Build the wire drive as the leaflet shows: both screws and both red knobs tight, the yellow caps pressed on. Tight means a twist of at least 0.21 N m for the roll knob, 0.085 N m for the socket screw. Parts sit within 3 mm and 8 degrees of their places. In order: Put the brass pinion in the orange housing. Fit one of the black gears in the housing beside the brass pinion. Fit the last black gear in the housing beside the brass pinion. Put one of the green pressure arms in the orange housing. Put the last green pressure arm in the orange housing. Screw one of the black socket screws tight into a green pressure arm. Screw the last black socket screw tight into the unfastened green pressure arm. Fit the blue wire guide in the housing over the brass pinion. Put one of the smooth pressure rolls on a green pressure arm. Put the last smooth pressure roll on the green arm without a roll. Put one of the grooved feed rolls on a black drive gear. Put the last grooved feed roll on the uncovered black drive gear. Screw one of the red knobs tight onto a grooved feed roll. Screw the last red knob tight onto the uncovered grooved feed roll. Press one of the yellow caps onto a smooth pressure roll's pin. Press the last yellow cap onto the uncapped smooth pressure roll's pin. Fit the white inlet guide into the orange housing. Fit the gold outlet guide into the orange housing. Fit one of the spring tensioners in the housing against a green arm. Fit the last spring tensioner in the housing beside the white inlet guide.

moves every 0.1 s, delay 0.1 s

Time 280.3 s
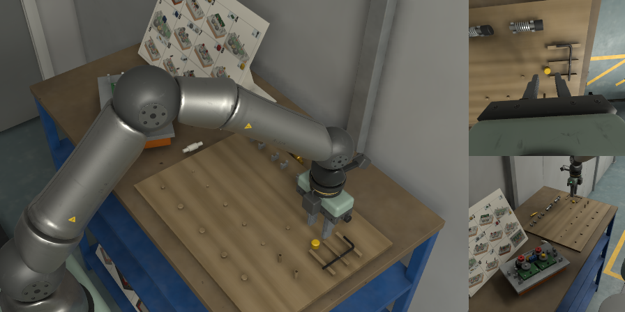C545 R545748440500600500561500421032e469645421

R499521498
R500520499
R499519500
R500515500
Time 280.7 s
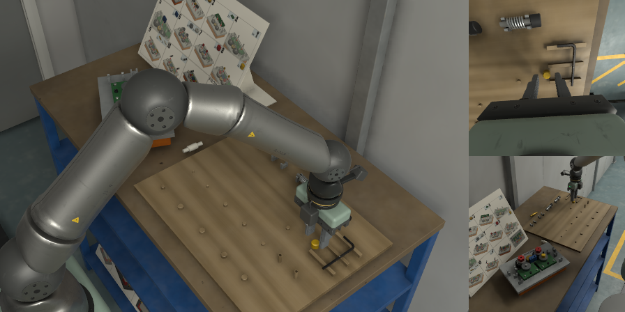C545 R545756440500600500560500420032e472647422

R500509500
hold
hold
R500499500501500500476
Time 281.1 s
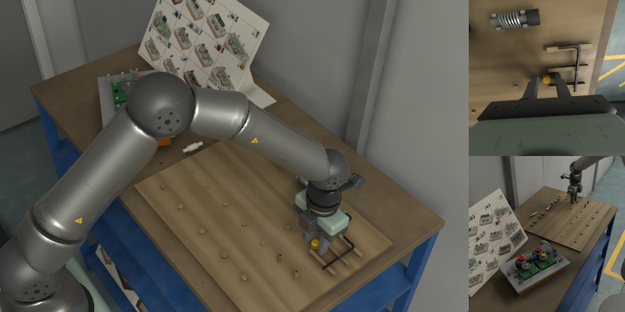C545 R545760440500600500560500420032e473649422

hold
hold
hold
hold
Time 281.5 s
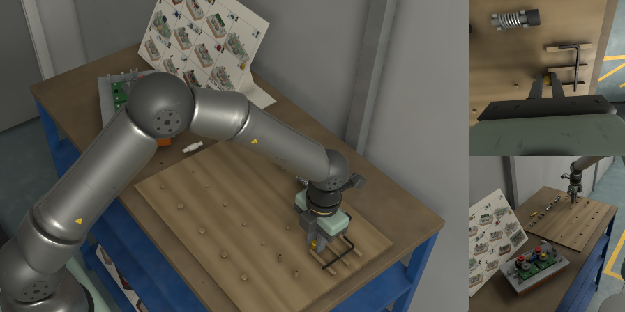C545 R545760440500600501560501420017e473649422

hold
R500489500
R498478502
R490473511
R481476521499499500500
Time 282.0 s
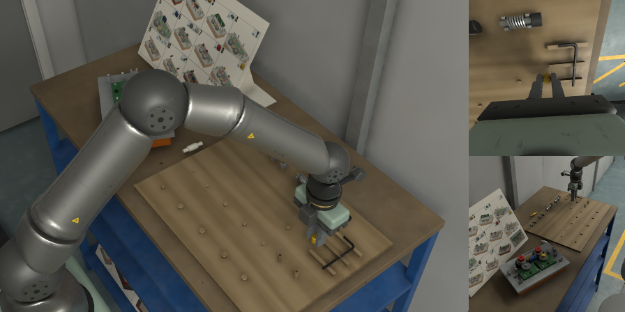C545 R543752442500600501560501420017e469645422

R474482528499498500500
R470489531500498500500
R468493534500497500500
R465494537500497500500
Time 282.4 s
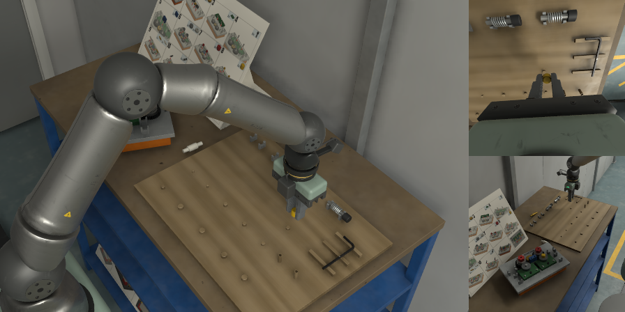C545 R530747455501600500563500422017e460640425

R463495539500497501500
R463495539
R464493539500498500500
R463491539501497500500
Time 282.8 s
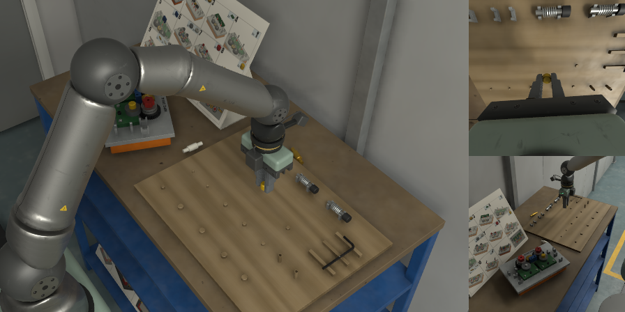C545 R514744472500600500566500425017e451637429

R463490539501497500500
R464490539500497500500
R463490539500497501500
R464490539500497501500
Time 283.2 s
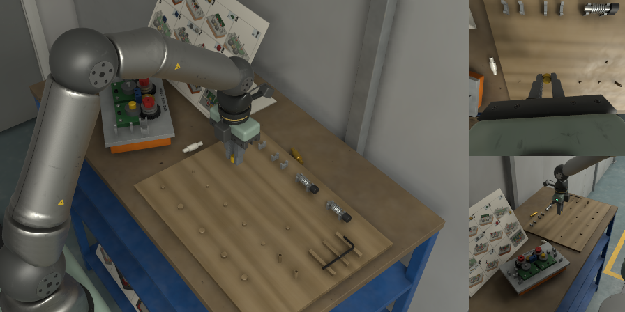C545 R499740487500600500569500428017e445635431

R464492539500497500500
R463495540500497500500
R462498540
R463500539501498500500e487506519
